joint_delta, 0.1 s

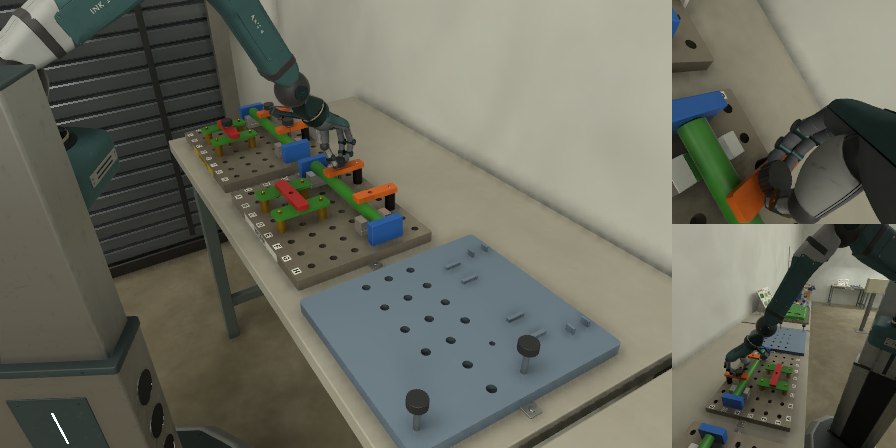R joints 52 56 96 -10 -11, 442 -483 953, -8 -9 -99, 73 -69 1, 22, tips 8 27 123, 24 63 125, 7 65 124. Torso joints 814. Base. Camera -733 -509 1529, 84 3 -54, 0 -100 -6

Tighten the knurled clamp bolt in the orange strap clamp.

R508499500506590484t514535485i497485494m498482493 B500500500
